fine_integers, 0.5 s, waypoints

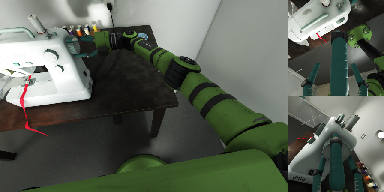R 608 199 250, 1 100 1, 42 -1 91, 69. L 491 327 442, 0 0 -100, 0 -100 0, 102. Camera 121 -11 549, 55 -9 -83, -16 -99 0
60773,19921,24950,-4545,-19722,-19954,6894,49091,32691,44208,31405,10,-27,10200

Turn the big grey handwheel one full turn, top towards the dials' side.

60802,20002,25050,10539,-25412,-25121,5904,49017,32693,44235,31404,5,-21,10200
